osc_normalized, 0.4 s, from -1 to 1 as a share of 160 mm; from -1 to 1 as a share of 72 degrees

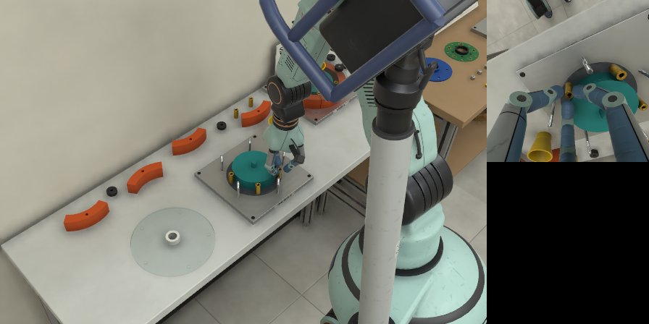R 311 -86 895, 3 0 -100, 89 45 2, 15, tips 0 -15 147, 14 8 146, -14 8 147. Base. Camera -211 755 1932, 42 -55 -72, -79 -61 1

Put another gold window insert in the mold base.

[0.001, -0.003, 0.063, 0.000, 0.000, 0.000, 0.35, 0.000, -0.095, 0.000, 0.082, 0.047, 0.000, -0.082, 0.047, -0.001, 0.000, 0.000, 0.000]
